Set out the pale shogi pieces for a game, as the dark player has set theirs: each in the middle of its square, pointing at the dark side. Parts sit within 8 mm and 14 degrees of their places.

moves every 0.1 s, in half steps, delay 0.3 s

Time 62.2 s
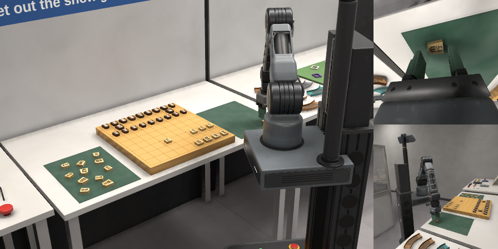C526 R579736751499600500417499445047e578615703

R499526502
R499530502
R500524500501500498481
R500516500
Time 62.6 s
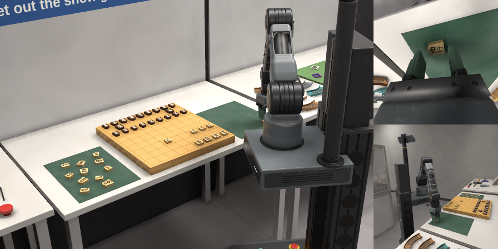C526 R579737751500600500416500445047e578616704

R498508499500500500500
hold
hold
hold
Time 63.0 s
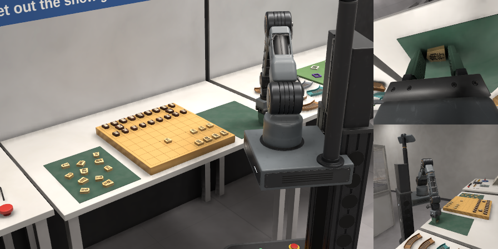C526 R579742751500600500417500445047e578619707

hold
hold
R500500500500500500493
hold
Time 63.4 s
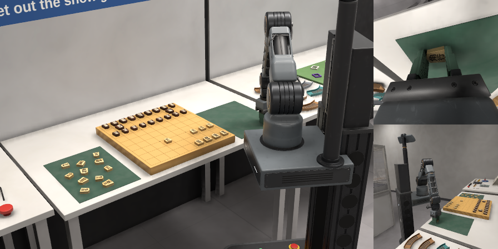C526 R579742751500600500417500445035e578619707

hold
R500476500
R498450499500498500500
R489430491500490500500
R473430480500482500500
R440442461500472500500
R411460442500464500500
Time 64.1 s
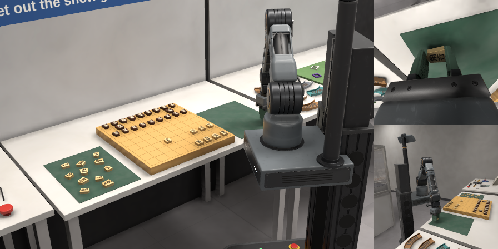C526 R578735751500600500417500444035e578616704

R395480430498460499500
R390494427497460501500
R389502428499460502500
R387502427499460502500
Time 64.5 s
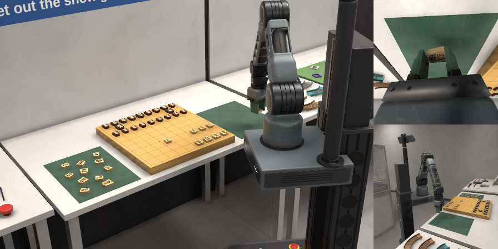C526 R561724740501600501434501425035e569605691

R390502427499460502500
R392500428499460502500
R387500427499458502500
R386502426499460502500
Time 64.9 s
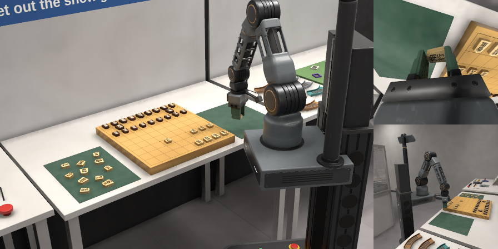C526 R539724725501600500458500409035e558602684

R387502427499460502500
R387502427499460502500
R389502428500460500500
R387500427500460500500
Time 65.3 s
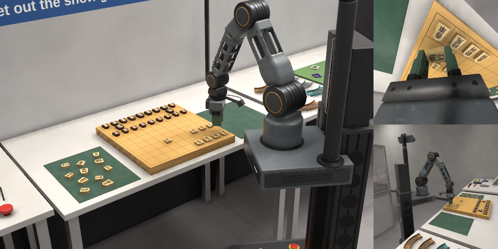C526 R515724710500600500486500401035e547602676

R386500426499458502500
R387502427499460502500
R386502426499460502500
R387502427499460502500
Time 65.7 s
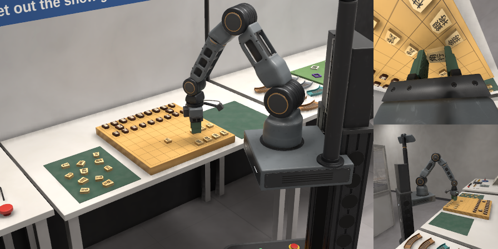C526 R493724695501600501515501401035e536605669

R394504432497460501500
R404508438498460499500
R424514451500466500500
R448518466499474502500
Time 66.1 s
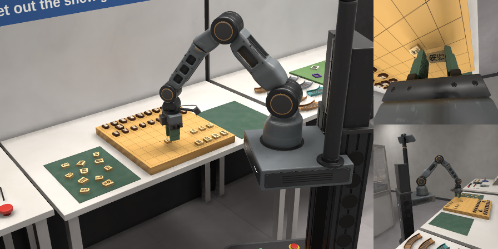C526 R470724680500600500542500409035e525611662

R472514484499486502500
hold
hold
hold
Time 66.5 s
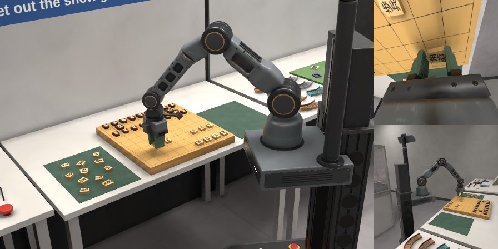C526 R459727672501600500559500419035e518617659

R498514499
R499526497
R499530497
R500524500
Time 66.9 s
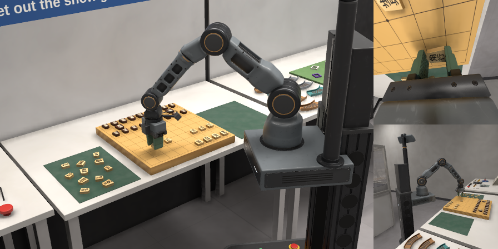C526 R458727672500600500559500419035e517617659

R500516500
R500510500500500500510
R500504500500500500509
R500502500
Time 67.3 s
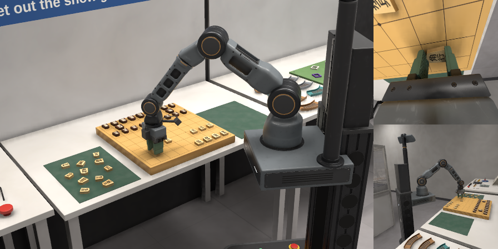C526 R458733672500600500559500419035e515621659

hold
hold
hold
hold
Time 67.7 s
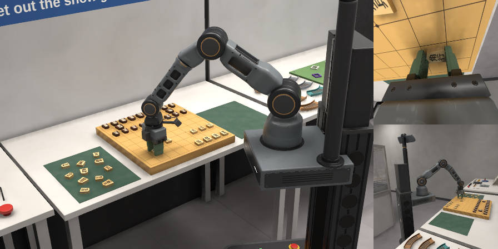C526 R458734672500600500559500419044e514621659

hold
R500478500
R500454500
R500434500
R500422500
R500402500
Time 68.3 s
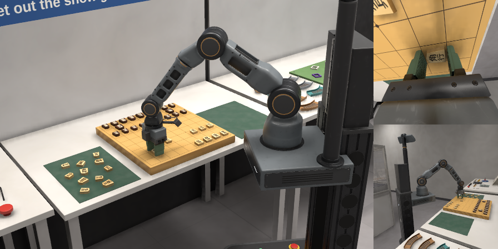C526 R458733672500600500559500419044e515621659

R500386500
R500386500
R500396500
R500416500
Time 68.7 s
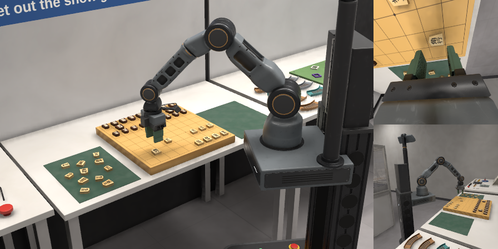C526 R458716672500600500559500419044e522612658

R502440501
R500470500
R500490500
hold
